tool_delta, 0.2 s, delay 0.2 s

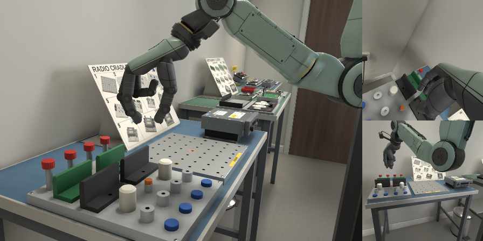R -62 141 593, 0 100 0, -100 0 0, 24, tips 20 34 148, 30 77 149, 8 79 149, -13 48 79. Base. Camera 1157, 1 24 97, 100 -5 0

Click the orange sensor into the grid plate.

R501496546500500506497t500499500i500502500m501499501r500500501 B500500500
